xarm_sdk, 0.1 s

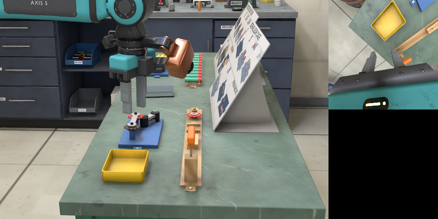R 647 -111 194, -1 0 -100, 50 87 0, 42. Camera 786 -1182 556, -6 94 -33, 100 6 -1
arm.set_servo_cartesian([646.5, -111.0, 194.2, -179.9, -0.3, 150.3])
arm.set_gripper_position(323)

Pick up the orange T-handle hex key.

arm.set_servo_cartesian([711.4, -109.0, 185.8, -179.7, 0.1, 121.3])
